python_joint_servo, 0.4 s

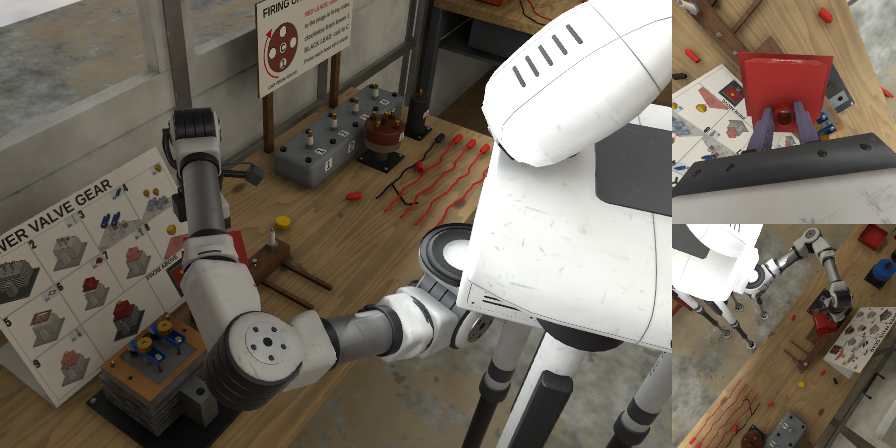R joints -58 106 69 112 67 103 73, 654 -8 254, 0 0 -100, -74 68 0, 29. Torso joints 644. Base. Camera 256 667 957, 20 -74 -64, -95 -30 5
arm.servo_j([-1.018, 1.847, 1.200, 1.952, 1.166, 1.794, 1.281])
arm.gripper.move(0.029)
torso.move(0.644)
base.move(0.000, 0.000, 0.000)

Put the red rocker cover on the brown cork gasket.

arm.servo_j([-1.131, 1.855, 1.230, 1.814, 1.200, 1.819, 2.087])
arm.gripper.move(0.000)
